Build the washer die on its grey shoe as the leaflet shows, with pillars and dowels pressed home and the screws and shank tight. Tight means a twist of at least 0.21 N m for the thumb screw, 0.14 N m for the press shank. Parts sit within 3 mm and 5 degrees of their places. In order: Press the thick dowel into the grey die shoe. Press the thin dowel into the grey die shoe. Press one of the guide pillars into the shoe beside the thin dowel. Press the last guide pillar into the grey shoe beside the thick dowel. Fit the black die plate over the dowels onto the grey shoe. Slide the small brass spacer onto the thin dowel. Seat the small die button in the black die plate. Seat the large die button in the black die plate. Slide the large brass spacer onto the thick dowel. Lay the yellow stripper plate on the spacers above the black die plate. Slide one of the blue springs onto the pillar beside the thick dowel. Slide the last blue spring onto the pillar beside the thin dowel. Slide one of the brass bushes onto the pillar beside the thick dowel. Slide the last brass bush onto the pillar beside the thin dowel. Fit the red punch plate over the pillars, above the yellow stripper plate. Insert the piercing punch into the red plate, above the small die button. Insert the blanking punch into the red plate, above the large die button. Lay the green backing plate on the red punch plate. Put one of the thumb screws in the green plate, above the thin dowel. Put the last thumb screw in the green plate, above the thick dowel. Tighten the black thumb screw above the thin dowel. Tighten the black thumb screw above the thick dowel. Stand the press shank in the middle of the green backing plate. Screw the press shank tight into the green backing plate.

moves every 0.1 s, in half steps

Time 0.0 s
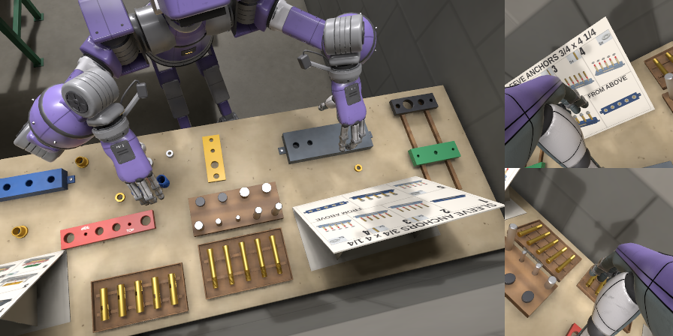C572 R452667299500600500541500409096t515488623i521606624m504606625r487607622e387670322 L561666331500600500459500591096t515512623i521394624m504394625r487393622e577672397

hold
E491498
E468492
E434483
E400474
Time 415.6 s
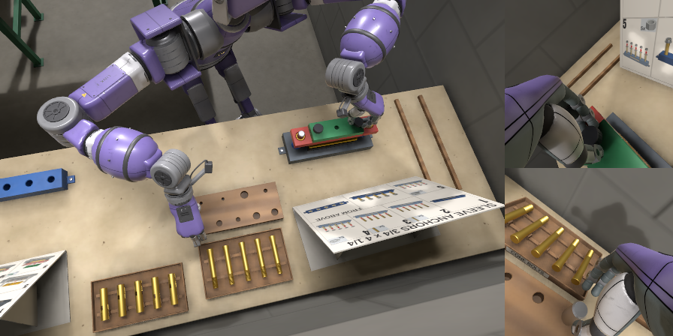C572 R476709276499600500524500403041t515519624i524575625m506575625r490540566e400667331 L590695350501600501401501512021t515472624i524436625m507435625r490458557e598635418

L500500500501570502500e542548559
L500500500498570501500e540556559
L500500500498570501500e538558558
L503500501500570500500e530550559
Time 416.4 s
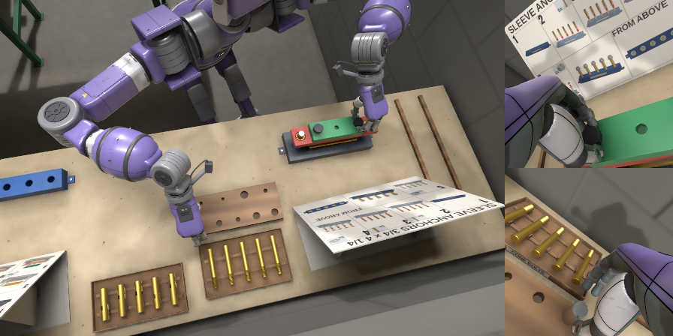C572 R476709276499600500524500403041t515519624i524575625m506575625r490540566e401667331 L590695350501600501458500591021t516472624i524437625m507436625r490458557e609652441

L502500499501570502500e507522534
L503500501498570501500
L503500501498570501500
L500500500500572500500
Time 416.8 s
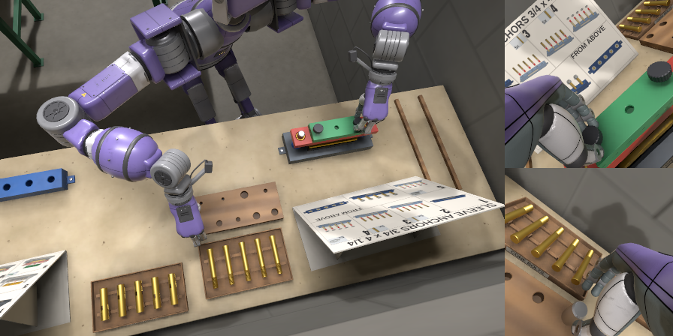C572 R476709276499600500524500403041t515519624i524575625m506575625r490540566e400666331 L590695350500600500507500600021t516472624i524436626m507436625r490458557e610657446

L500500500503572501500
L500500500501572502500
L500500500501570502500e501508470
L500500500500572500500e500506461
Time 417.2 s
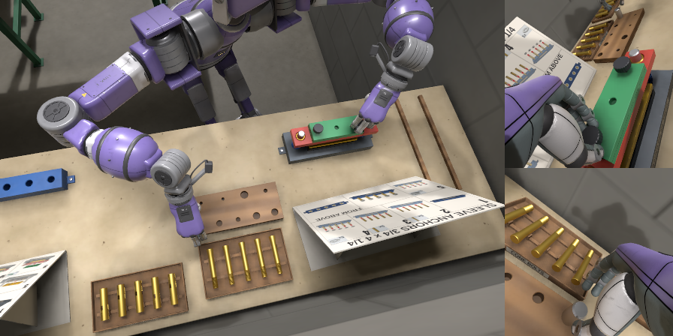C572 R476709276499600500524500403041t515519624i524575625m506575625r490540566e401667331 L590695350500600500554500584021t516472624i524436626m507436625r490458557e611660442

L500500500502574499500e497504449
L500500500502574499500e496508441
L500500500502570499500t499486496i499508498r500499499e493504438
L500500500501572502500e490502435
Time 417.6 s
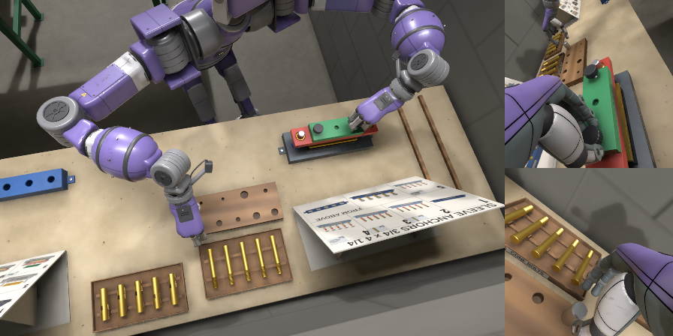C572 R476708276499600500524500403041t515519624i524575625m506575625r490540566e401666331 L590695350500600499588500547021t516472624i524436626m507436625r490457556e610661431

L500500500503572501500e485500429
L500500500502572499500e481496428
L498500501502574499500e477490430
L498500501502574499500e474490428
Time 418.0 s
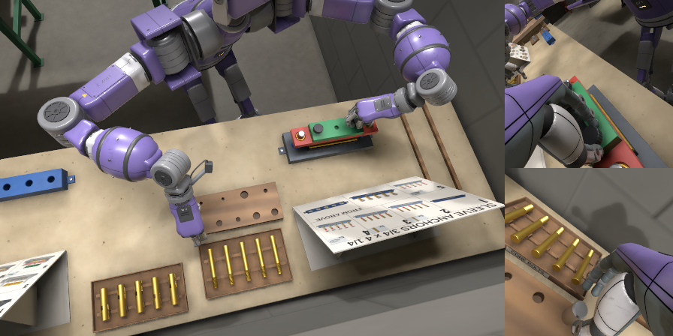C572 R476708276499600500524500403041t515519624i524575625m506575625r490540566e401667331 L590695350499600499600501498021t515472624i524436626m507435625r490457556e607661418

L499500498502570499500e471492432
L499500498501564497500e472494440
L500500500501556497500e475488452
L500500500501544497500e479474467
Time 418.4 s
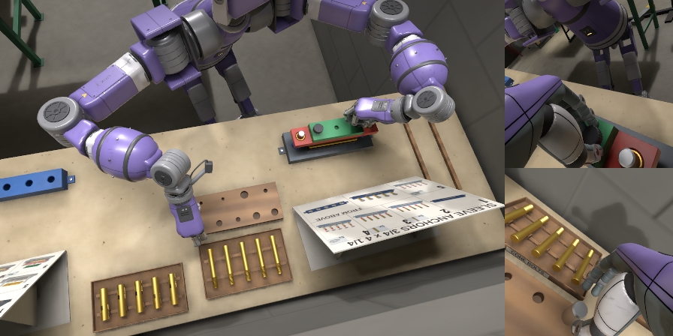C572 R476709276499600500524500403041t515519624i524575625m506575625r490540566e401667331 L590695350499600499590501456021t515471624i524436626m507435625r490457556e601659407

Re500498500 L500500500502526499500e484470481
L500500500502512499500
hold
hold
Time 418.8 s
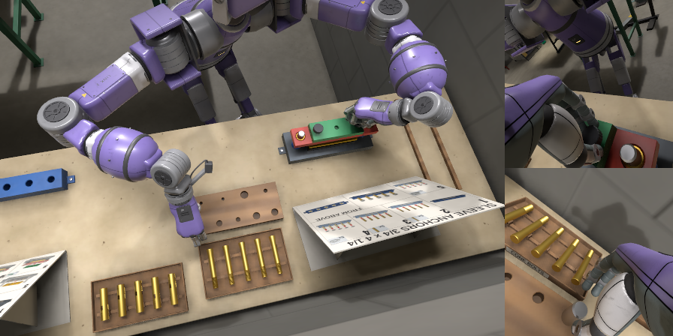C572 R476709276499600500524500403041t515519624i524575625m506575625r490540566e401667331 L590695350499600500586501449021t515472624i524436626m507435625r490457556e599655404

hold
Lt500493499i499504499m500503499
Lt500499500i500500501m500501500
Lt500501500i500499500m500499500
Lt500501500i500498500m500498500
Lt500502499i500498499m500498499
Lt500502500i500497500m500497500
Lt500508500i500491499m500492500r500502504
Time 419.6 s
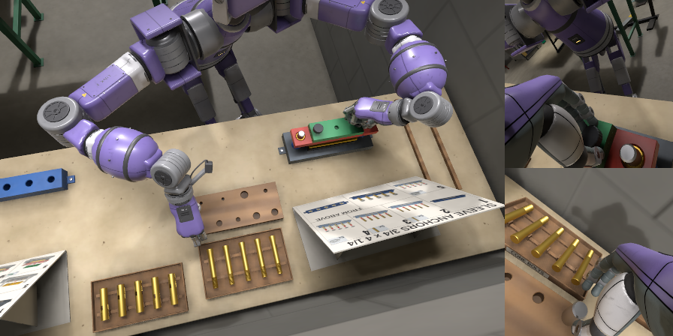C572 R476709276499600500524500403041t515519624i524575625m506575625r490540566e401667331 L590695350499600500586501449029t515475624i524432626m507431625r490457556e599655404

Lr500501505
Lt500505500r500501505
Lr500501505
Lr500501505
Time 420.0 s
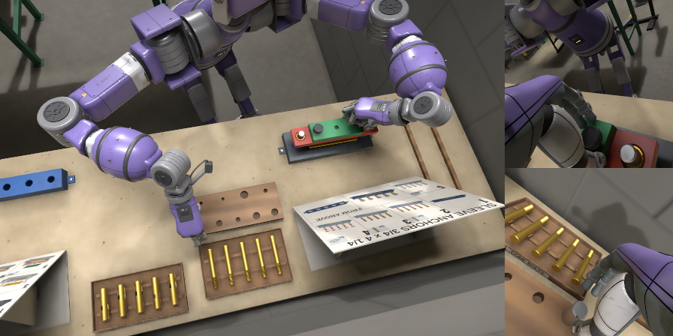C572 R476709276499600500524500403041t515519624i524575625m506575625r490540566e401667331 L590695350499600500586501449041t515481624i524425625m507425625r490459562e599655404

Lr500501504
L500500500500492500500
L498500501500476500500
L500500500500454500500
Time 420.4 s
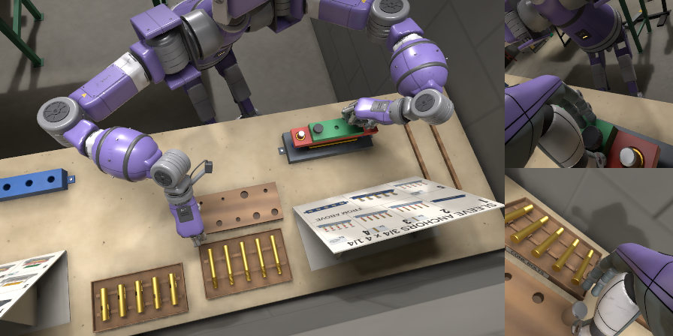C572 R476709276499600500524500403041t515519624i524575625m506575625r490540566e401667331 L590695350500600500590501455042t515482624i524425625m507425625r490460566e600656406

L500500500500434500500e526496554
L501500502500418500500
L501500502500408500500
L502498499498402501500
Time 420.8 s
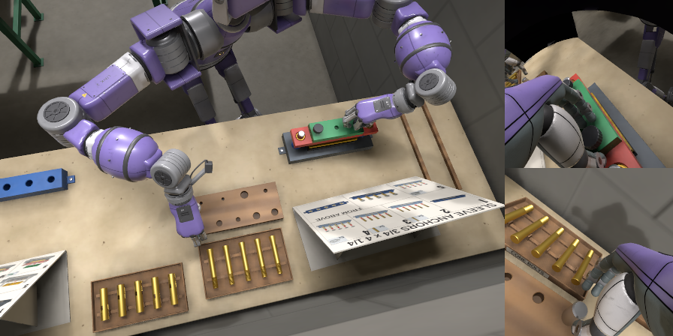C572 R476709276499600500524500403041t515519624i524575625m506575625r490540566e401667331 L590695350500600501599500517042t515482624i524425625m507425625r490460566e606656419

L502500499498398501500e521492599
L500498500498400501500e514486596
L499498503500400500500e506484588
L498500501500400500500
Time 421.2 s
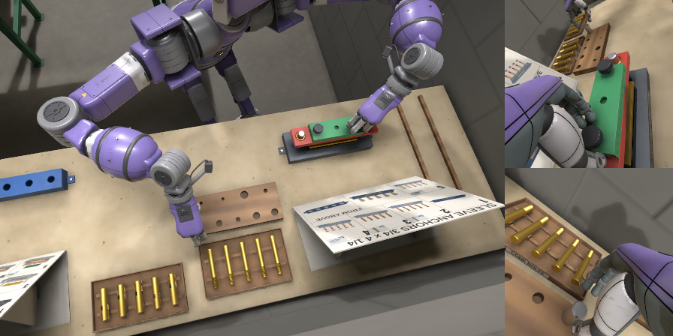C572 R476709276499600500524500403041t515519624i524575625m506575625r490540566e400667331 L590695350500600501563499577042t515482624i524425625m507425625r490460566e609653437

L498502501498398501500e500494560
L500498500497400499500
L500498500497404499500e497490525
L500500500500404500500e500500500
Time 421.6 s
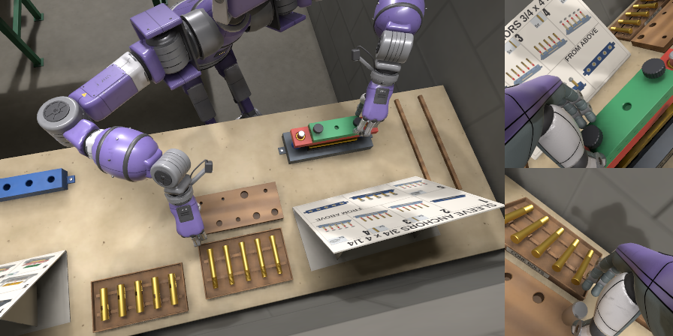C572 R476709276499600500524500403041t515519624i524575625m506575625r490540566e401667331 L590695350500600501500499600042t515482624i524425625m507425625r490460566e609651446

L499500498500400500500e503508475
L499498498500398500500
L499498498499400498500
L499498498499400498500
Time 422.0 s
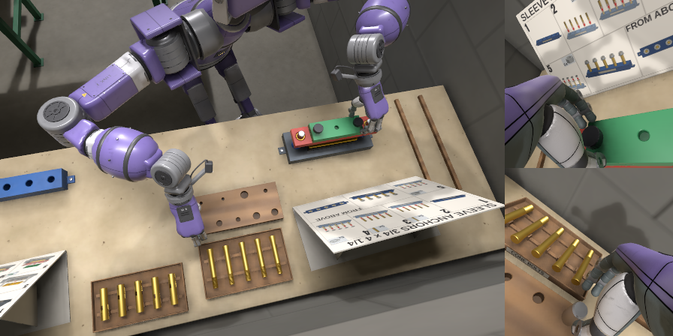C572 R476708276499600500524500403041t515519624i524575625m506575625r490540566e401667331 L591695350500600500441499581042t515482624i524425625m507425625r490460566e608650439

L499500498499400498500e476462417
L500502500502400499500e470462411
L501500502502400499500e463462411
L501500502502398499500e460468413
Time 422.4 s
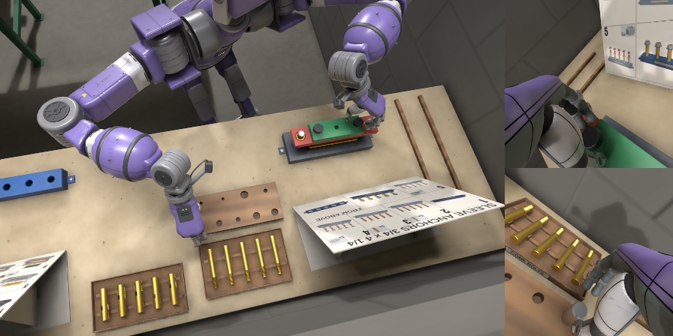C572 R476708276499600500524500403041t515519624i524575625m506575625r490540566e401667331 L591695350500600499401500514042t515482624i524425625m507425625r490460566e603643422

L500500500504398499500e459480417
L498502501504402500500e456478427
L497500499503408501500e451466440
L500498500502422499500e458472454
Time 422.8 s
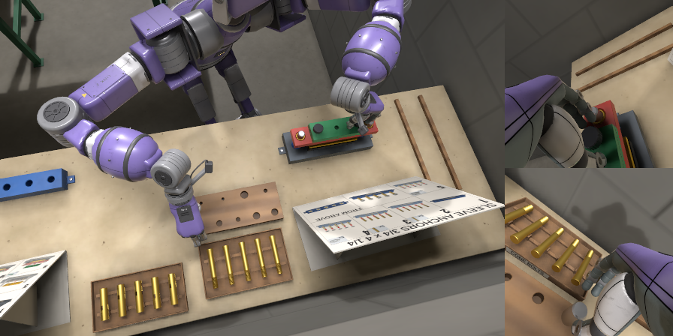C572 R476708276499600500524500403041t515519624i524575625m506575625r490540566e401667331 L590695350499600500410500456042t515482624i524425625m507425625r490460566e594637408

L500498500502440499500e472488466
L500500500500460500500e481494479
hold
hold
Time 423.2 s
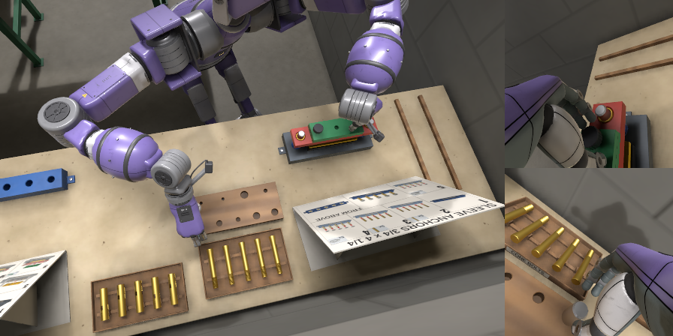C572 R476709276499600500524500403041t515519624i524575625m506575625r490540566e401667331 L590695350500600500428500430042t515482624i524425625m507425625r490460566e590635403

L500498500500500500500
L500500500
hold
Lt500495500i500504500m500505500
hold
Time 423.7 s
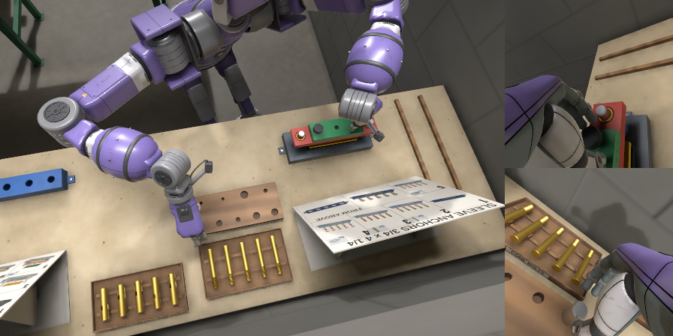C572 R476709276499600500524500403041t515519624i524575625m506575625r490540566e401667331 L590695350500600500428500430037t515479624i524427625m507428625r490460566e590635403

Lt500495500i500504500m500505500
Lt500496500i500504500m500505500
Lt500496500i500504500m500505500
Lt500496500i500504500m500505500
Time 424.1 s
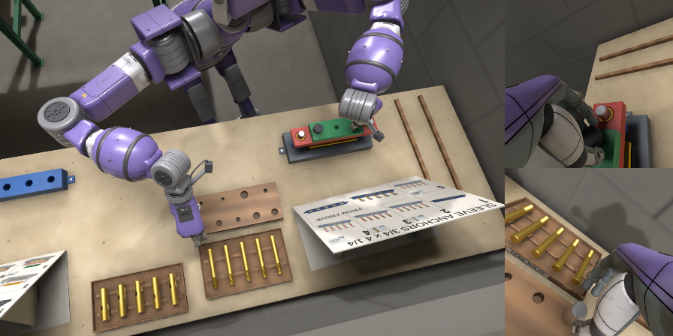C572 R476709276499600500524500403041t515519624i524575625m506575625r490540566e401667331 L590695350500600500428500430027t515475624i524432625m507433625r490460566e590635403

Lt500496500i500504500m500505500
Lt500499500i500504500m499500500
Lt500501500i500504500m500499500
Lt500499499i499500500m500501499
Lt501487497i499504499m500507498r500500499
Lt502478494i498509497m499512496r500500497
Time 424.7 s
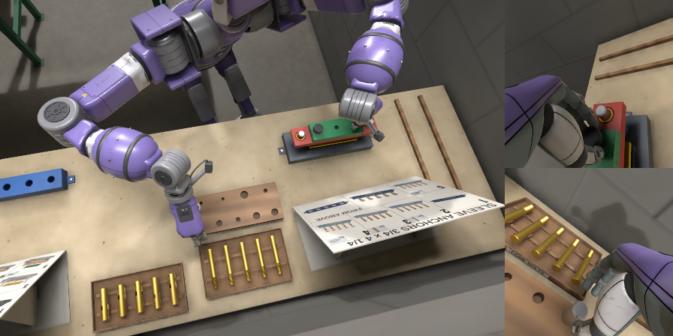C572 R476709276499600500524500403041t515519624i524575625m506575625r490540566e401667331 L590695350500600500428500430024t515473624i524435625m506435625r490460566e590635403

Lt502475492i498512496m499513495
L500500500500504500500t502475492i498512496r500500497
L501500502500514500500t502474491i498513496m500514494r500500497
L501500502500528500500
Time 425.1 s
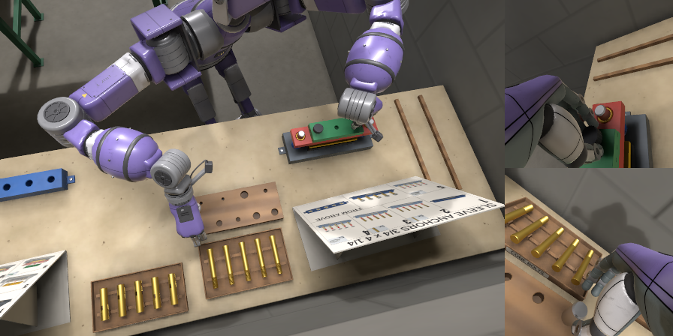C572 R476709276499600500524500403041t515519624i524575625m506575625r490540566e401667331 L590695350500600500425500433020t516471624i523436625m506436625r490460562e590635403

L500500500500542500500r500500497
L500500500500552500500t502471488i498514495m500515493
L500500500500558500500r500499497e516490535
L500500500500562500500e518490540
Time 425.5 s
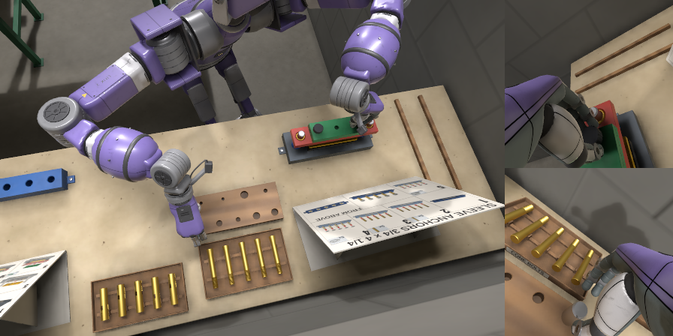C572 R476709276499600500524500403041t515519624i524575625m506575625r490540566e401667331 L590695350500600500407500462020t516471624i523437625m506436625r490459558e593634409

L500500500500564500500t501470488r500499498e520496546
L500500500500564500500t502468487i498515495m499516493r500499499
L501500502500564500500t502467486i498516494m499517492e534526549
L501500502500564500500r500499499e540534553
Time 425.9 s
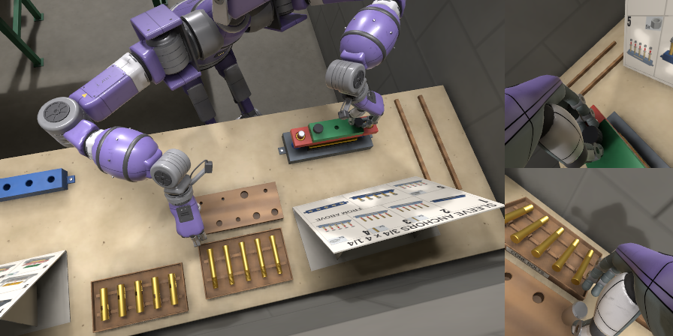C572 R476709276500600500524500403041t515519624i524575625m506575625r490540566e401667331 L590695350500600501400500507019t516471624i524437625m506436625r490458556e598635418

L501502502500564500500e539544551
L500502500500564500500e537550552
L502500499498564501500e534554555
L502500499499562503500
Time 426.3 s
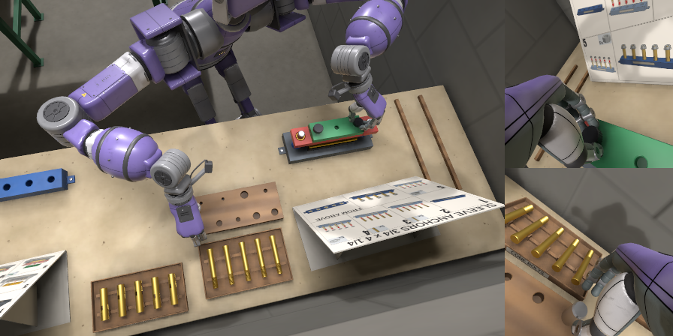C572 R476709276499600500524500403041t515519624i524575625m506575625r490540566e401667331 L590695350501600500414500551019t516471624i524437625m507436625r490457556e605645429

L502500499501564502500
L502500499500564500500
L502500499500562500500
L502502499500564500500
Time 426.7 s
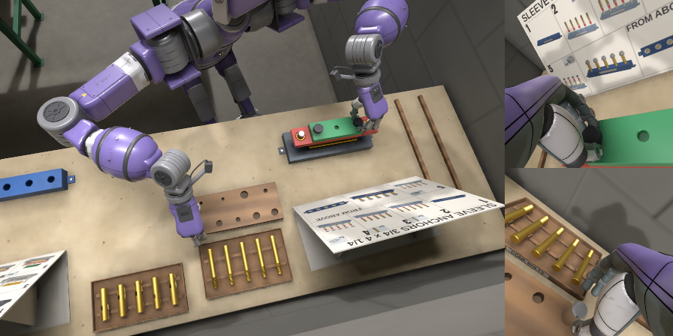C572 R476709276500600500524500403041t515519624i524575625m506575625r490540566e400667331 L590695350501600500445500583019t516471624i525437625m507437625r490457556e609651439

L502502499501564502500e506520538
L502502499499562503500e503516531
L502500499499556503500
L502500499501548502500
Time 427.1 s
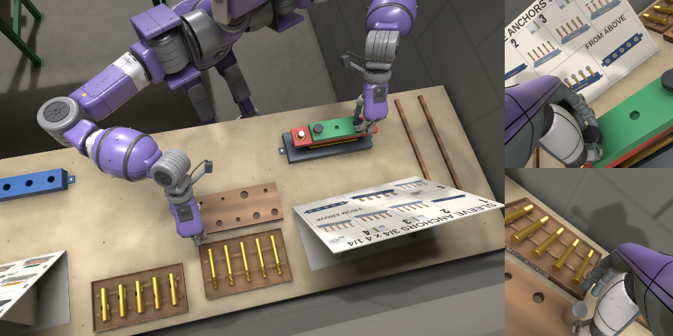C572 R476709276499600500524500403041t515519624i524575625m506575625r490540566e401667331 L590695350501600500486500599016t516469624i524439624m507438625r490457556e610655445

L502502499501538502500t503467486i497515495m499517493
L501500497500526500500
hold
hold
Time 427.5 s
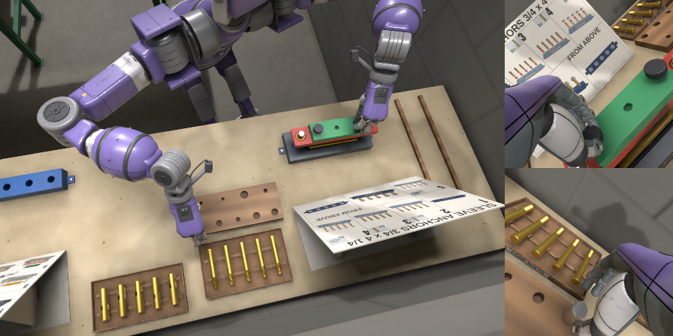C572 R476708276499600500524500403041t515519624i524575625m506575625r490540566e401667331 L591695350501600500506500600012t518467624i524440624m507440624r490457556e610657446

hold
L499502498501506502500
L499502498501514502500
L499500498501522502500
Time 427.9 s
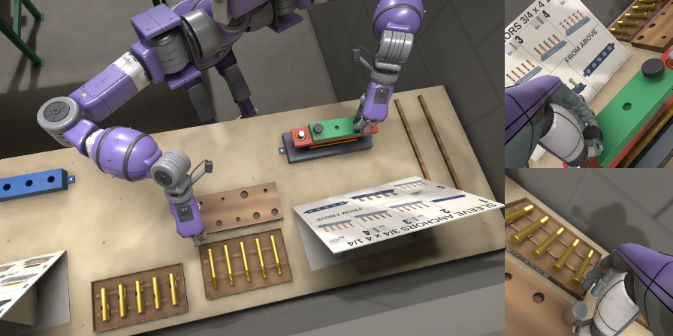C572 R476708276499600500524500403041t515519624i524575625m506575625r490540566e401667331 L591695350501600500510500599012t518467624i524440624m507441624r490457556e610657446

L499500498501530502500t499469485
L499500498501536502500
L499500498500540500500
L499500498500540500500e501502485
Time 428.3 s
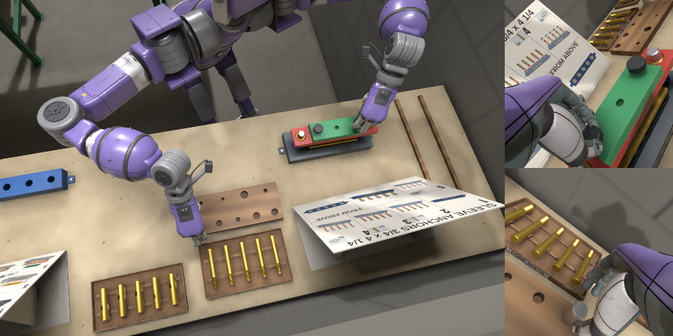C572 R476708276499600500524500403041t515519624i524575625m506575625r490540566e401667331 L591695350500600500534500594012t518467623i524440625m507440624r490457556e610659444

L499500498500540500500e500500478
L499500498501538502500e500502478
L499500498501536502500
L499500498502528499500
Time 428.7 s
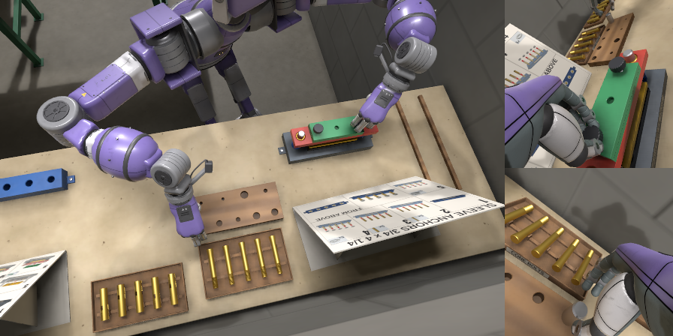C572 R476708276499600500524500403041t515519624i524575625m506575625r490540566e401666331 L591695350500600499558501582012t518467623i524440625m507440624r490457556e611660440

L497500499502520499500t498469486
hold
L497500499501504502500
hold
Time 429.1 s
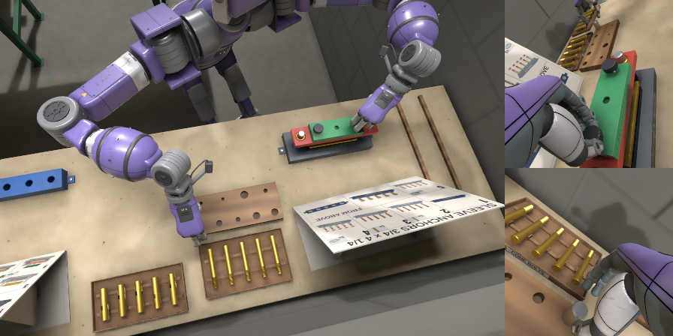C572 R476709276499600500524500403041t515519624i524575625m506575625r490540566e401666331 L591695350500600500565500576012t518467624i524440625m507441624r490457556e610660438

hold
L499502498502508499500t496469486
L500502500500516500500
L500502500500524500500
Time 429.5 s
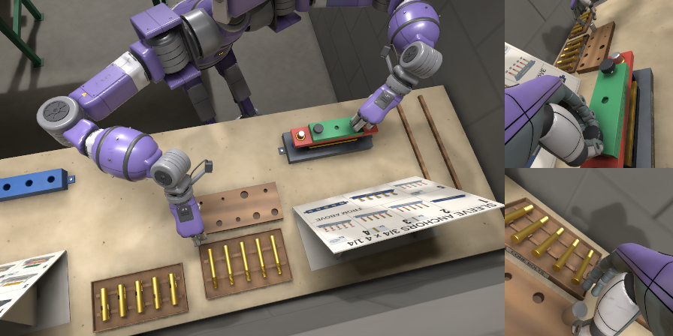C572 R476708276499600500524500403041t515519624i524575625m506575625r490540566e401666331 L591695350500600499569500573012t518467624i524440625m507441624r490457556e610660437

L499502498500530500500
L497502499502536499500
L500502500502540499500
L500502500502542499500e494498462
